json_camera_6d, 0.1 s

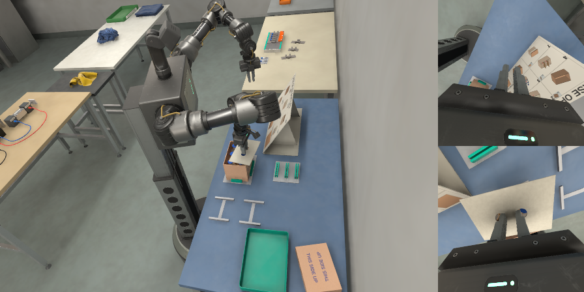R 128 19 1467, 18 71 69, -40 69 -60, 20. L 187 -383 1695, 17 71 69, 98 -22 -1, 12. Base. Camera 1222, -17 -71 -69
{"right": {"position": [0.128, 0.019, 1.467], "rotation": [0.899, 0.170, -0.405, -0.402, 0.687, -0.605], "gripper": 0.020}, "left": {"position": [0.187, -0.383, 1.695], "rotation": [-0.144, -0.672, 0.726, 0.975, -0.221, -0.011], "gripper": 0.012}, "base": [0.000, 0.000, 0.000]}

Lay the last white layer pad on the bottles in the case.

{"right": {"position": [0.096, 0.005, 1.498], "rotation": [0.950, 0.072, -0.305, -0.265, 0.703, -0.660], "gripper": 0.010}, "left": {"position": [0.187, -0.383, 1.695], "rotation": [-0.144, -0.672, 0.726, 0.975, -0.222, -0.011], "gripper": 0.012}, "base": [0.000, 0.000, 0.000]}
